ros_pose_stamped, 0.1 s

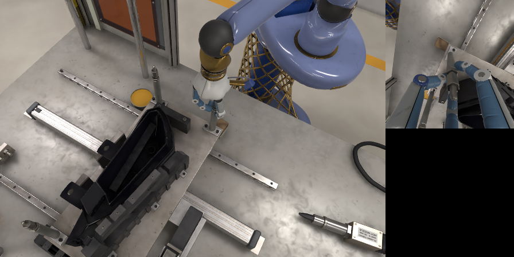R 293 -482 993, 2 1 -100, 64 -77 1, 11, tips 0 -5 142, 28 2 149, 4 5 138. Camera 696 -649 1669, -45 14 -88, 25 97 2
pose: {position: {x: 0.2933, y: -0.4820, z: 0.9929}, orientation: {x: -0.940, y: -0.341, z: -0.008, w: 0.000}}
gripper: {position: 0.0105}
thumb: {thumb_x: 0.0000, thumb_y: -0.0047, thumb_z: 0.1417}
index: {index_x: 0.0284, index_y: 0.0024, index_z: 0.1492}
middle: {middle_x: 0.0041, middle_y: 0.0051, middle_z: 0.1381}

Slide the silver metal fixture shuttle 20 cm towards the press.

pose: {position: {x: 0.2765, y: -0.4907, z: 0.9916}, orientation: {x: -0.940, y: -0.341, z: 0.000, w: 0.001}}
gripper: {position: 0.0136}
thumb: {thumb_x: 0.0000, thumb_y: 0.0077, thumb_z: 0.1334}
index: {index_x: -0.0185, index_y: -0.0107, index_z: 0.1211}
middle: {middle_x: 0.0139, middle_y: -0.0077, middle_z: 0.1278}
